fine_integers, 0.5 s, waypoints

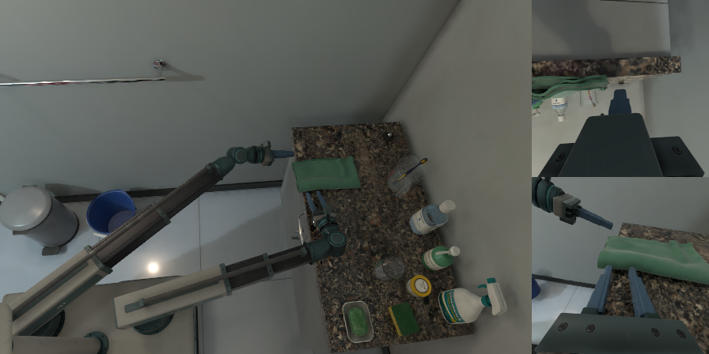R 398 -770 899, 92 9 -38, 10 -100 1, 30. L 581 -708 907, 16 -92 -35, 98 17 -1, 0. Camera -75 -443 2075, 43 -12 -90, -11 -99 7
39788,-77030,89877,-25705,-1295,-17171,3026,58148,-70785,90705,13110,15697,-9178,0

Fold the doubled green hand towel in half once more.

39767,-77227,90277,-25428,-1225,-17474,4026,58196,-70386,90905,13526,15106,-8835,1400
